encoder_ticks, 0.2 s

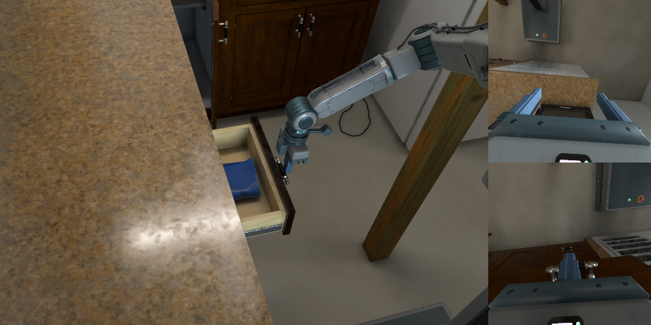R joints -27 52 92 56 -60 0, 304 -549 42, 7 8 -99, 0 100 8, 0. L joints -18 144 122 132 -48 24, 450 378 524, 0 0 -100, 0 100 0, 110. Torso joints 893. Camera 722 227 1143, -21 -59 -78, -96 27 6
1735,2636,3100,2682,1363,2046,0,1843,3690,3434,3545,1502,2327,110,893

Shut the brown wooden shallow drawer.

1800,2592,3069,2632,1440,2027,0,1843,3690,3434,3546,1502,2326,110,893
